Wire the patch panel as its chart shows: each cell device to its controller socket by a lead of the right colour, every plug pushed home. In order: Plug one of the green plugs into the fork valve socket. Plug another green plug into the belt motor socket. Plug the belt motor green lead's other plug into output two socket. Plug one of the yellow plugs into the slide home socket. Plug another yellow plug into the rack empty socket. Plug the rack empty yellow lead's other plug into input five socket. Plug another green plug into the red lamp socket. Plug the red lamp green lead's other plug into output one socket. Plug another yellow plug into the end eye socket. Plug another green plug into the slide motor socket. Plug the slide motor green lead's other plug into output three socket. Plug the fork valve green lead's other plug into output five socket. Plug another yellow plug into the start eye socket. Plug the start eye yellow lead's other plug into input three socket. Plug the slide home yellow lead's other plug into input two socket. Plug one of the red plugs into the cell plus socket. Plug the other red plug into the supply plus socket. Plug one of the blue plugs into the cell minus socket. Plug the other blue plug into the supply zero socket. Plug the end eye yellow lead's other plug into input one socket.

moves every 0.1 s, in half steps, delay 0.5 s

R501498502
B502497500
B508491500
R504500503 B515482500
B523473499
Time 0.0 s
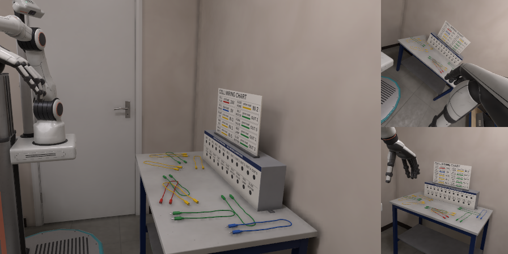C512 R345533489500600499593500538137t521485675i530648677m506649678r482650673l460647646e316476575

B529465499
B534459499
B537455499
B540452499
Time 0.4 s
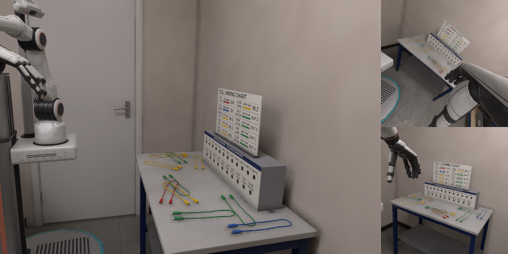C512 R347532488501600499593500538137t521484675i530648677m506649678r482650673l460647646e318476574

B541452499
B540452499
B538455499
B534459499
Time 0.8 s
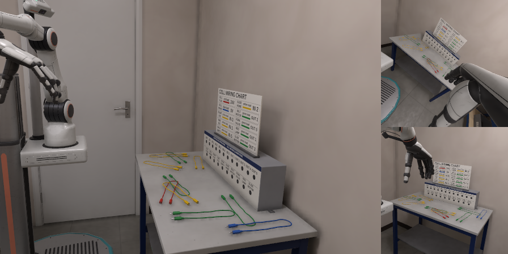C512 R366532478501600499593500537137t521484675i530648677m506649678r482650673l460647646e335475566

B530464500
B524472500
B517480500
B509489500
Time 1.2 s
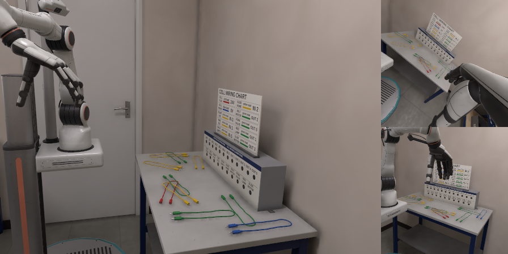C512 R391533464500600500593500537137t521484675i530648677m506649678r482650673l460647646e359476552

hold
hold
hold
hold
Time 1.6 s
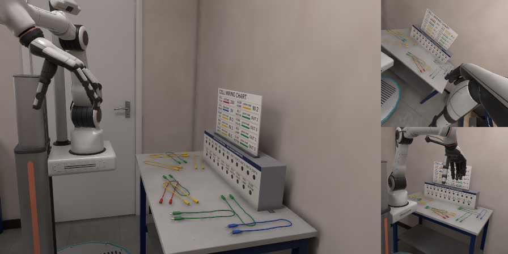C512 R409533455500600500593500537137t521484675i530648677m506649678r482650673l460647646e380475541

hold
hold
hold
Rm500499500
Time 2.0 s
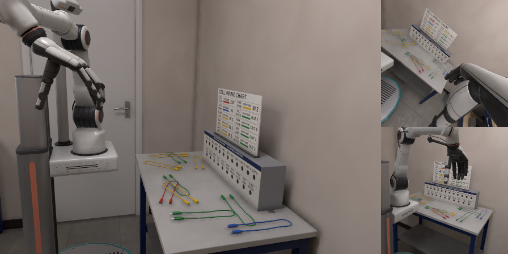C512 R409532455500600500593500537137t521484675i530648677m506649678r482650673l460647646e381476541

Ri498500500m500483501r500491501l500499501
Ri495500500m500439481r500454496l502475509
Ri493500499m502420447r502415462l507431500
Ri494500499m503442437r503427433l510414462
Rm502478457r502464433l506444435
Rm501495483r501492467l502483445
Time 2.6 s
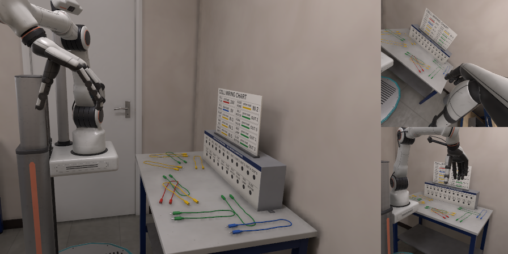C512 R409532455500600500593500537137t521485675i529649677m506644678r482647673l460647646e381476541

Rm501499491r501499492l501500479
Rr501500497l501500497
Rr501500497l501500497
R505500504t500505501i500488502r500500495l500501495
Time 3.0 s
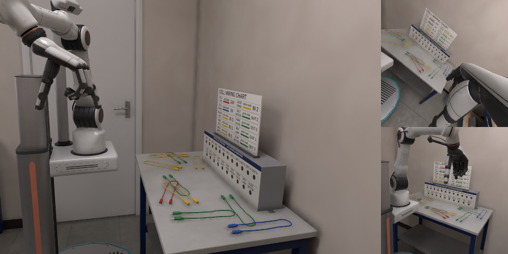C512 R409532455500600500593500537100t521484675i522648676m508563615r485558608l470554611e381476541

R514502509t500510501i500482502
R527506517501502502500t500512501i500483501l500500499
R542510527503506501500t500513500i500487500
R561514538503508501500t500512500i500487500
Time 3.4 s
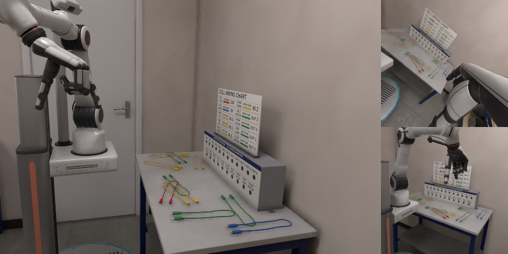C512 R409532455500600500593500537100t521484675i522648676m509562606r486557597l470555588e381476541

R576518545504508503500t500512500i500487500
R586520551505510502500t500513500i500487494
R589522552507512501500t500512500i500488486
R587522553506514499500t500510499i502488480
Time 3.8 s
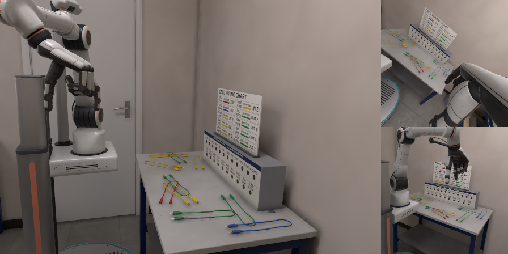C512 R415534458500600501594500535075t522498677i522627678m509562606r486556594l470555585e382475544

R589522552506514499500t500509494i502490486
R586522551506514499500t500510486i502490494
R589522552508516498500t500509484i501490499
R589522552508516498500t501508485i501494500
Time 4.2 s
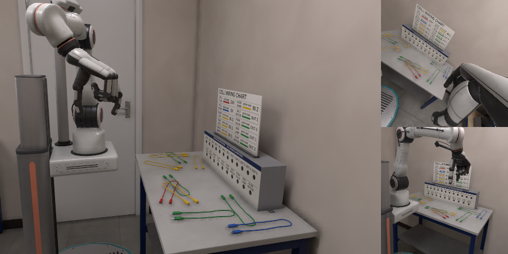C512 R432539468497600506596501528049t522515677i522608671m509562606r486556594l470555585e384473551

R588522550508516498500t502510492i501495500
R589524552507516496500t502510496i500497500
R589524552507518496500t501508499
R586522551509518495500t501505499
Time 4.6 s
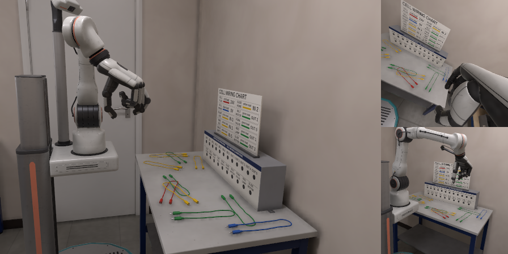C512 R450544478496599512598502518031t522527666i524595657m509562606r486556594l470555585e385472555

R586522551509518495500t500502500
R586524549507518496500t500502500
R586524551509516495500t500499500i500498500
R586524551509516495500t500502498i501496498m500500498r500501498l501500498
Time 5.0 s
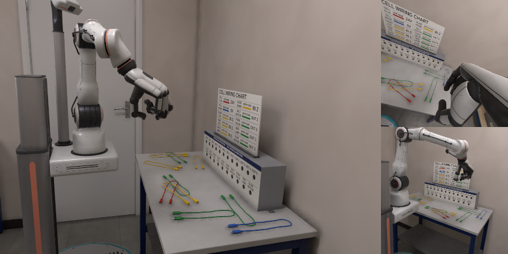C512 R472550491497598520600502505014t524540655i525589657m509562606r486556594l470555585e387472558

R586524551509518495500t500501500i500499500m499500500r500501500l501500500
R586522551507516496500t500502500i500501500
R586524551506516494500m500500501r500500501l500500501
R588524550508516494500
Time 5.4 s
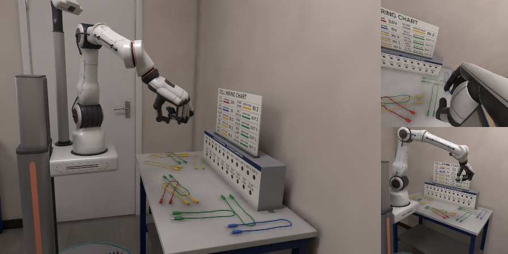C512 R489554501500596527600502494012t524543655i525589657m509561606r486556594l470555585e389472558

R586524551508514494500
R586524551506514494500
R585524552504514495500
R576526548504512495500
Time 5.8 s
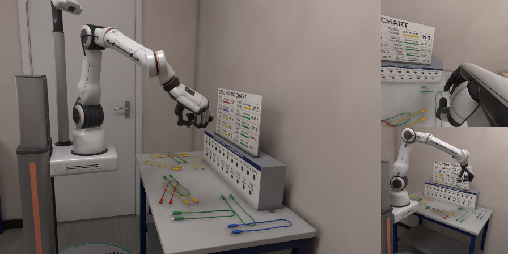C512 R511561514505594534598502481010t524544654i525588657m509561606r486557594l470555585e397474555

R561526542503510494500
R542522532
R523516522500504496500
R508510511
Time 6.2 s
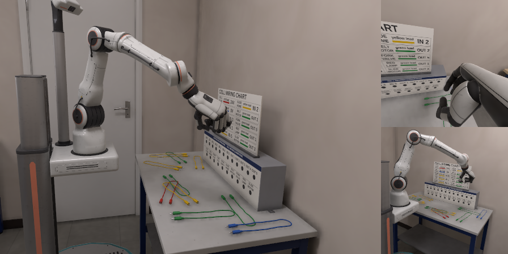C512 R530566525509592538596502472009t524544654i525588657m509561606r486557594l470555585e406476554

R503504505
R502500504
R499500503
hold
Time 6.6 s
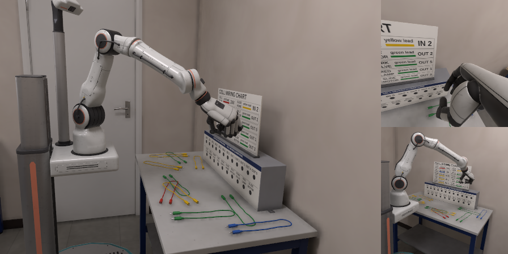C512 R540571532513591540595501468009t524544654i525588657m509561606r486557594l470555585e412478554

hold
hold
hold
hold
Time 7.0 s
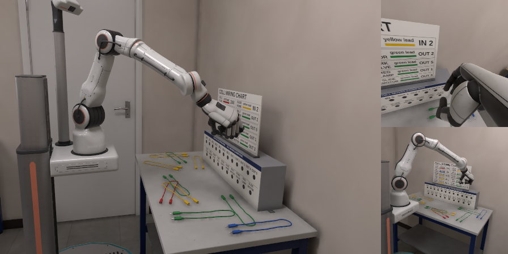C512 R541572533514591540595500467009t524544654i525588657m509561606r486557594l470555585e412478554

R496496500
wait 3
R498500501
R498506501e502508499
R498516501e502518499
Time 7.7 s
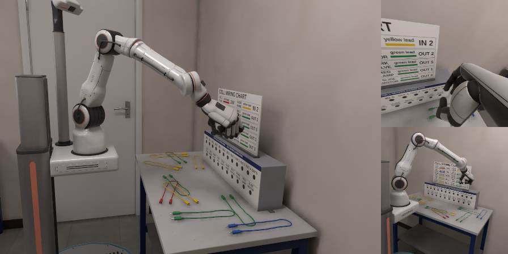C512 R541572533514591539594500467009t524544654i525588657m509561606r486557594l470555585e412478554

R498524501e500528500
R498530501e500536500
R498538501e500540500
R498546501e504542498
R498550501e505542497
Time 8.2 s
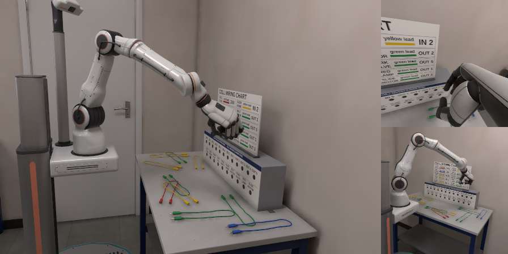C512 R541574533514591539594500467009t524544654i525588657m509561606r486557594l470555585e412480554

R498544501e502542499
R498538501e500542500
R498540501e500542500
R498538501e500540500
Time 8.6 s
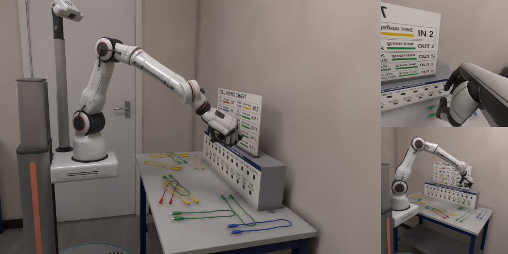C512 R541583533514591539595500467009t524544654i525588657m509561606r486557594l470555585e412488554

R498540501e500540500
R498536501e500540500
R498538501e500540500
R498536501e500540500
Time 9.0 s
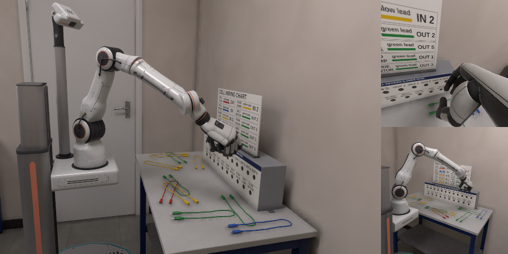C512 R541593533514591539594500467009t524544654i525588657m509561606r486557594l470555585e412497554

R496538502e500540500
R498538501e500540500
R497536499e500540500
R497538499e500540500
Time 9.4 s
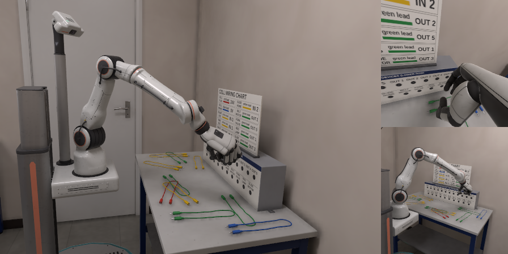C512 R541601533514591539594500467009t524544654i525588657m509561606r486557594l470555585e412504554

R498536501e500540500
R498538501e502540499
R498538501e502540499
R498538501e500540500
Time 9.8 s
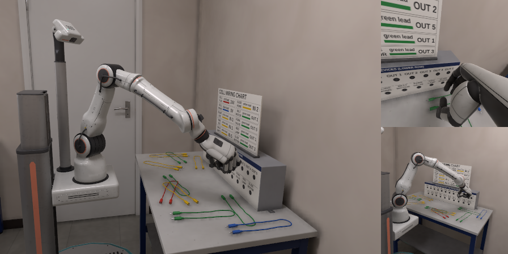C512 R541611533514591539595500467009t524544654i525588657m509561606r486557594l470555585e412515554

R498538501e500540500
R498538501e500540500
R498536501e500540500
R498538501e500542500
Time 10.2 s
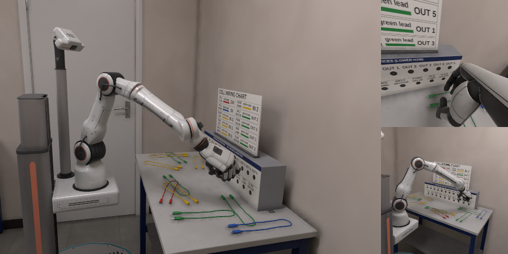C512 R541620533514591539595500467009t524544654i525588657m509561606r486557594l470555585e412524554

R498538501e500542500
R498536501e500542500
R498526501e496538502
R500514500e498526501
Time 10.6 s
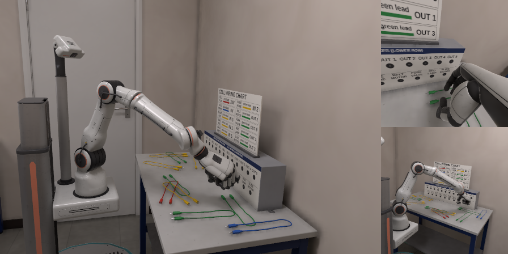C512 R541629533514591539594500467009t524544654i525588657m509561606r486557594l470555585e412533554

R497506499e500512500
R497502499
hold
hold
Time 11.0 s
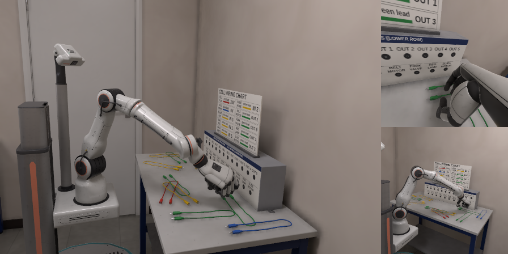C512 R541637533514591540594500467009t524544654i525588657m509561606r486557594l470555585e412542554

hold
R503506510
R506516520502500499500
R512528530
R514538535
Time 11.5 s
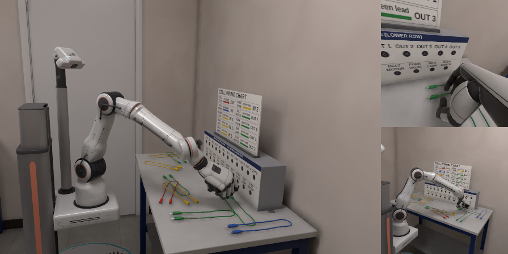C512 R541637533514591539594500467009t524544654i525588657m509561606r486557594l470555585e412543554

R510538527
R504532516
R502522508
R499516503
